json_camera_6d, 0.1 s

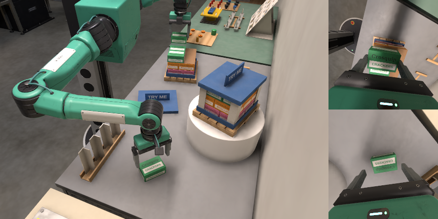R -41 172 863, -1 75 66, -89 29 -34, 106. L 84 -414 1349, 0 75 66, 99 10 -11, 84. Base. Camera 778, 0 -75 -66
{"right": {"position": [-0.041, 0.172, 0.863], "rotation": [0.453, 0.589, -0.670, -0.891, 0.294, -0.345], "gripper": 0.106}, "left": {"position": [0.084, -0.414, 1.349], "rotation": [0.154, -0.654, 0.741, 0.988, 0.104, -0.114], "gripper": 0.084}, "base": [0.000, 0.000, 0.000]}

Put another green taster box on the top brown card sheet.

{"right": {"position": [-0.041, 0.172, 0.862], "rotation": [0.453, 0.589, -0.670, -0.892, 0.294, -0.345], "gripper": 0.106}, "left": {"position": [0.085, -0.412, 1.350], "rotation": [0.152, -0.655, 0.740, 0.988, 0.103, -0.112], "gripper": 0.077}, "base": [0.000, 0.000, 0.000]}
